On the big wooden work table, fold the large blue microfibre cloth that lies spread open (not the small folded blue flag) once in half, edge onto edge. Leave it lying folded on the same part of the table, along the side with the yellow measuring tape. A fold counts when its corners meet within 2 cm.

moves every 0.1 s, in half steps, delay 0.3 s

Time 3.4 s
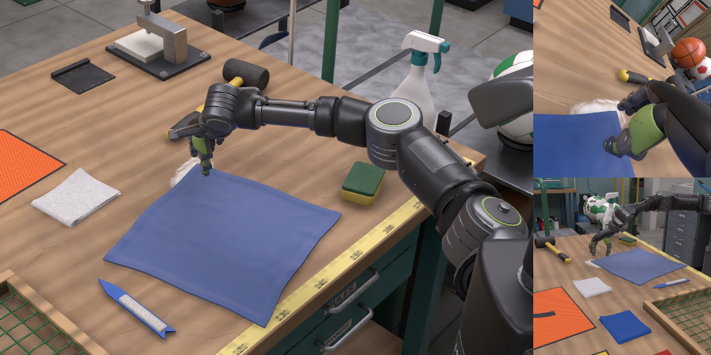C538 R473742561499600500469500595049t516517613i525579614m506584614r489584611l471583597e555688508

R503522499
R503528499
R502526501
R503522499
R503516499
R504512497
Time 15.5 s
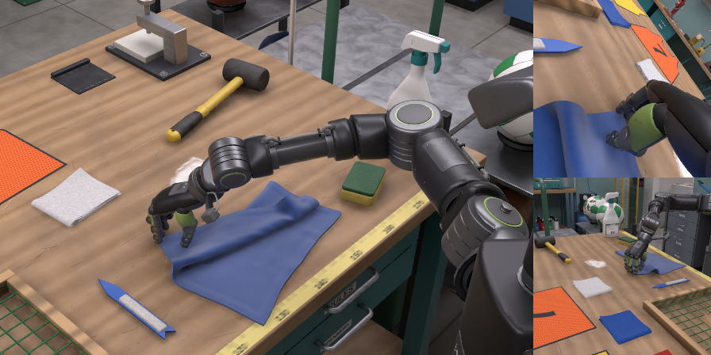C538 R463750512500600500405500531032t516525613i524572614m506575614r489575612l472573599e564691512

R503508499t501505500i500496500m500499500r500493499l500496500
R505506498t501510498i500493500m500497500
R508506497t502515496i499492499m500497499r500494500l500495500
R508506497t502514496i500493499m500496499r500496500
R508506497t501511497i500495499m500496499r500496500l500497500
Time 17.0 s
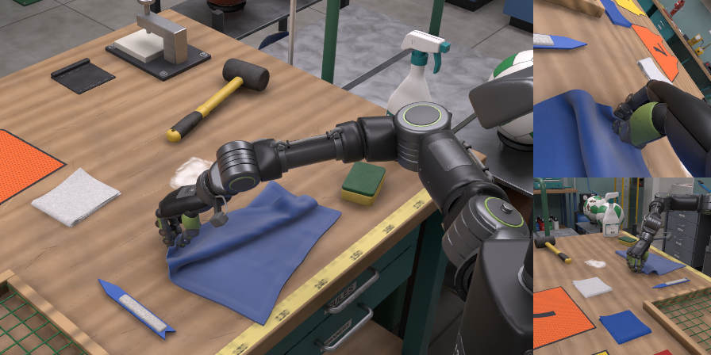C538 R466750511499600500405499531004t517544609i525562612m506567613r489562611l472563599e568692512

Rl500499500
Rt500503500m500497500r500499500
Rt500505499i499494499r500498500l500498500
Rm500497500r500498500
Rt501506498i499494498m500497499r500498500l500498500
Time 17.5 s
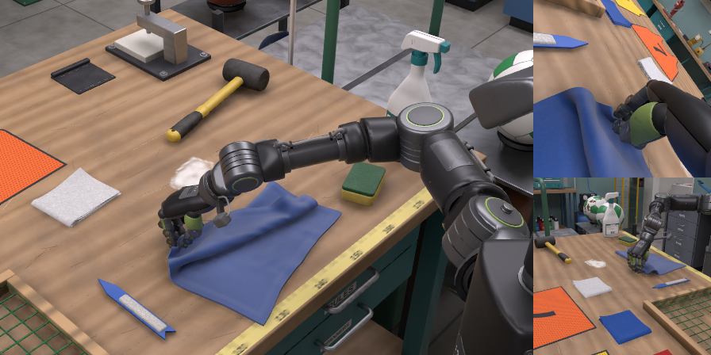C538 R467750511499600500405499531003t517543610i525561612m506565614r489561611l472562599e569692513

Rr500498500
R501498498500500500500m500497499
R504492497
R508484493500502500500
R515472487501510498500
R519458478501522498500
R528448469500532500500
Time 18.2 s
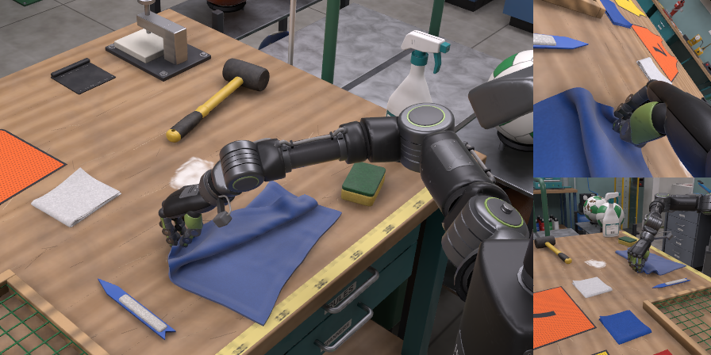C538 R468749510500600500405500532002t517544610i524561612m506564613r489558611l472560599e570692513

R538448460500538500500
R546456453500540500500
R551468447500540500500
R553480443499540497500
R556492442499540497500
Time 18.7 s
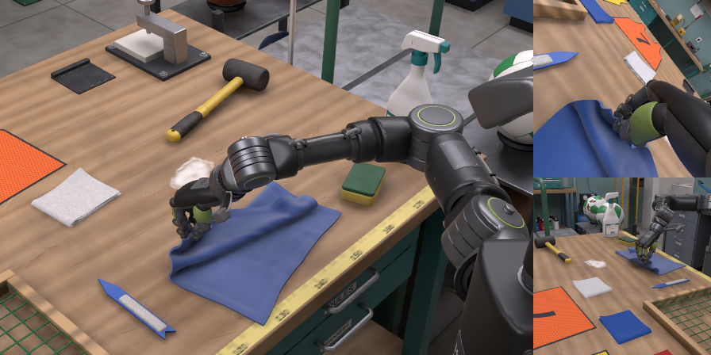C538 R477737501499600501419499558002t516544610i524561612m506563613r489558611l472560599e573693513

R556504442501540498500
R555514444501540498500
R553524443499540497500
R549530446499538497500
R543532454501534498500
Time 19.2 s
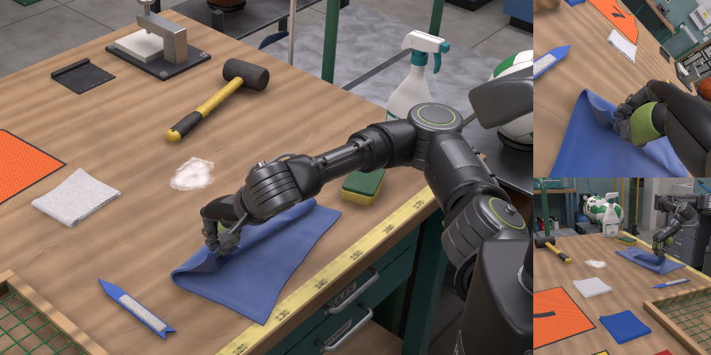C538 R489737489500600500441499581002t516544610i524561612m506563613r489558611l472560599e570692513

R537532462501530498500
R526528472500524500500
R518522480498518499500
R510512489
hold
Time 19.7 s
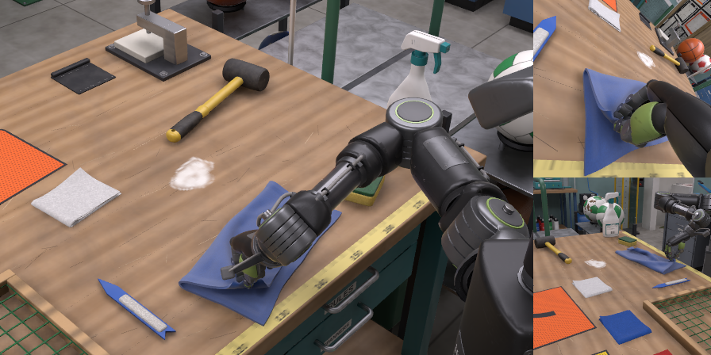C538 R499744479500600500466500594001t516545610i524561612m506563613r489558611l472560599e562689511

hold
hold
hold
hold
R503498493
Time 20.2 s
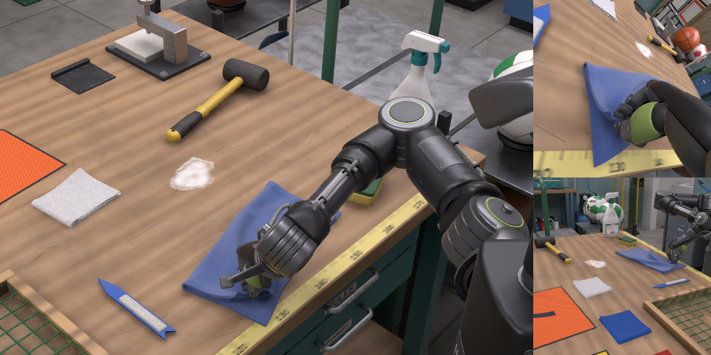C538 R500746477500600500469501595001t516545610i524561612m506563613r489558611l472560599e560688510

R506498487
R508498484
R507500485
R505500489
hold
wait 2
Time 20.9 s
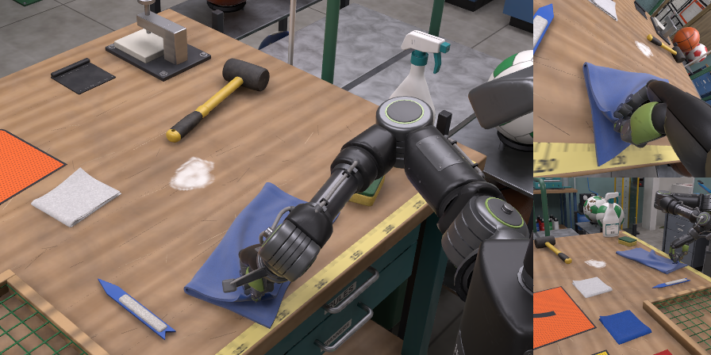C538 R501746475500600500469500595001t516545610i524561612m506563613r489558611l472560599e559688510

Rt502502499i500495499m500501500r500502500l500502500
Rt501493502i500503501m500505501r500508501l500508500
Rt500483503i501512502m500511501r500515501l499515500
Rt500480503i500515502m500512501r500517500l500513500
Ri500513501r500512499l500511499
Ri500507500
Rt500497500
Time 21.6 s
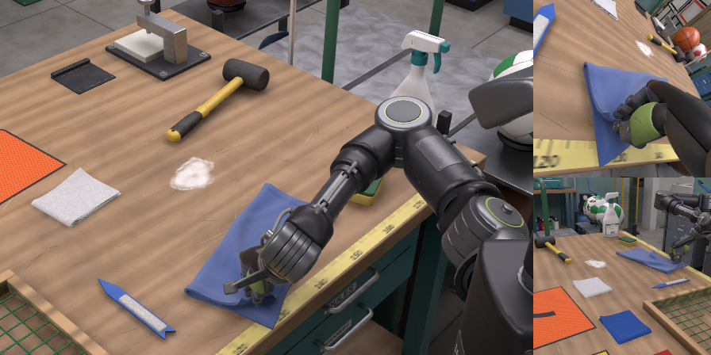C538 R502746475500600500469501595016t516536612i525567613m506570614r489567612l471570599e559688510

Rr500501500
R502496496t500496500i500504500m500504500r500504500l500506499
R504490491t500491500i500509500m500509500r500510500l500511497
R506480483501498498500t500488500i500511499m500512500r500512500
R507472475499494497500m500509500r500509500
